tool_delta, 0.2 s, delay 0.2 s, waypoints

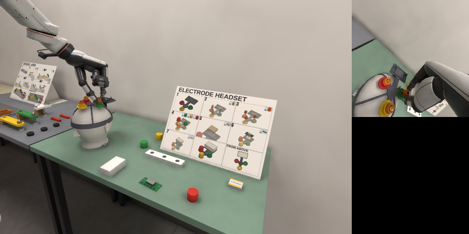R -316 224 798, 27 95 -13, 58 -6 81, 5, tips 22 47 177, 23 82 179, 9 64 89, -14 61 79, -31 59 72. Base. Camera 1210, 1 36 93, 100 -4 0

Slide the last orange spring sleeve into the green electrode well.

R501499504499504500495t503511497i502489497m500500500r499500500l501499501 B500500500
